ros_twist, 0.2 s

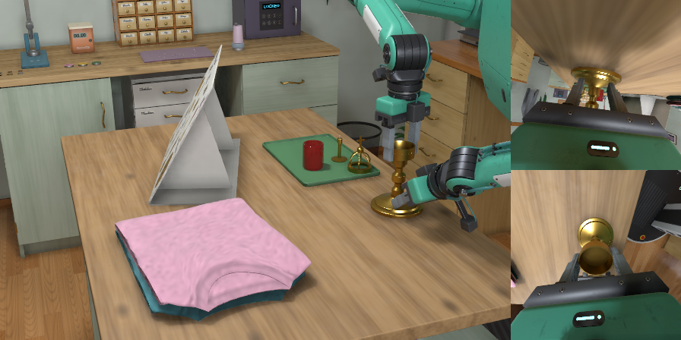R 397 251 130, 0 -1 -100, -81 -59 1, 58. L 381 282 33, 36 -71 -61, 89 45 0, 45. Camera 639 1604 646, 4 -92 -38, -100 -4 -2

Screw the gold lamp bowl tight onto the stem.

right_twist: {linear: {x: 0.002, y: 0.000, z: -0.003}, angular: {x: -0.01, y: 0.00, z: -0.02}}
right_gripper: {position: 0.073}
left_twist: {linear: {x: 0.000, y: 0.000, z: 0.000}, angular: {x: 0.00, y: 0.00, z: 0.00}}
left_gripper: {position: 0.045}
